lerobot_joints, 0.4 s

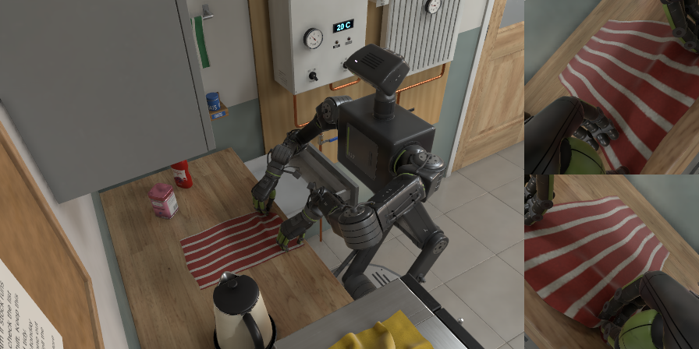R joints 13 41 -26 136 28 -86 33, 386 -174 925, 2 2 -100, 96 27 2, 0, tips 16 46 121, 24 56 126, 4 55 125, -12 49 121, -27 51 109. L joints 97 22 -121 128 35 -70 107, 383 17 927, 3 -1 -100, -95 30 -3, 33, tips 15 -23 124, 21 -71 125, 4 -71 125, -12 -71 121, -27 -74 109. Torso joints 469. Base. Camera 802 875 2002, -29 -73 -62, -90 43 -9
{"right_j1.pos": 13.0, "right_j2.pos": 41.0, "right_j3.pos": -26.3, "right_j4.pos": 135.9, "right_j5.pos": 28.0, "right_j6.pos": -86.1, "right_j7.pos": 32.7, "right_grip.pos": 0, "right_thumb_x.pos": 15.8, "right_thumb_y.pos": 46.4, "right_thumb_z.pos": 121.0, "right_index_x.pos": 24.0, "right_index_y.pos": 56.2, "right_index_z.pos": 125.6, "right_middle_x.pos": 3.6, "right_middle_y.pos": 54.6, "right_middle_z.pos": 124.9, "right_ring_x.pos": -12.4, "right_ring_y.pos": 49.0, "right_ring_z.pos": 121.4, "right_little_x.pos": -27.3, "right_little_y.pos": 51.1, "right_little_z.pos": 109.1, "left_j1.pos": 96.6, "left_j2.pos": 21.6, "left_j3.pos": -120.7, "left_j4.pos": 128.0, "left_j5.pos": 34.9, "left_j6.pos": -70.4, "left_j7.pos": 107.2, "left_grip.pos": 34, "left_thumb_x.pos": 15.5, "left_thumb_y.pos": -23.2, "left_thumb_z.pos": 124.3, "left_index_x.pos": 20.6, "left_index_y.pos": -71.2, "left_index_z.pos": 125.1, "left_middle_x.pos": 3.9, "left_middle_y.pos": -70.8, "left_middle_z.pos": 125.1, "left_ring_x.pos": -12.4, "left_ring_y.pos": -70.9, "left_ring_z.pos": 121.2, "left_little_x.pos": -27.5, "left_little_y.pos": -73.6, "left_little_z.pos": 109.0, "t1.pos": 469.1, "forward.pos": 0.0, "left.pos": 0.0, "turn_left.pos": 0.0}

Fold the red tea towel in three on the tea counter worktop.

{"right_j1.pos": 12.9, "right_j2.pos": 40.9, "right_j3.pos": -26.5, "right_j4.pos": 135.7, "right_j5.pos": 28.0, "right_j6.pos": -86.0, "right_j7.pos": 32.6, "right_grip.pos": 0, "right_thumb_x.pos": 19.0, "right_thumb_y.pos": 69.7, "right_thumb_z.pos": 108.3, "right_index_x.pos": 19.4, "right_index_y.pos": 37.0, "right_index_z.pos": 116.5, "right_middle_x.pos": 4.3, "right_middle_y.pos": 46.4, "right_middle_z.pos": 120.9, "right_ring_x.pos": -12.4, "right_ring_y.pos": 49.0, "right_ring_z.pos": 121.4, "right_little_x.pos": -27.3, "right_little_y.pos": 51.0, "right_little_z.pos": 109.1, "left_j1.pos": 95.9, "left_j2.pos": 21.5, "left_j3.pos": -121.1, "left_j4.pos": 127.6, "left_j5.pos": 34.0, "left_j6.pos": -70.3, "left_j7.pos": 107.4, "left_grip.pos": 34, "left_thumb_x.pos": 15.3, "left_thumb_y.pos": -23.9, "left_thumb_z.pos": 124.2, "left_index_x.pos": 21.1, "left_index_y.pos": -71.0, "left_index_z.pos": 125.9, "left_middle_x.pos": 3.9, "left_middle_y.pos": -71.1, "left_middle_z.pos": 125.7, "left_ring_x.pos": -12.4, "left_ring_y.pos": -70.2, "left_ring_z.pos": 121.3, "left_little_x.pos": -27.4, "left_little_y.pos": -73.7, "left_little_z.pos": 108.9, "t1.pos": 469.0, "forward.pos": 0.0, "left.pos": 0.0, "turn_left.pos": 0.0}
